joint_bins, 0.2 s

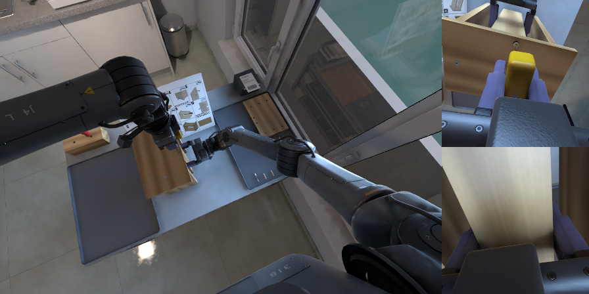R joints 39 10 -73 35 -33 60 12, 478 59 196, 2 100 0, 100 -2 0, 74. L joints 107 13 -112 98 -70 14 86, 462 38 419, 0 0 -100, -100 -2 0, 26. Torso joints 662. Base. Camera 209 -21 967, 30 -13 -94, -40 -92 0

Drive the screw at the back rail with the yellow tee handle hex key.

128 128 128 128 128 128 128 175 128 128 128 128 128 128 211 0 128 128 128 128
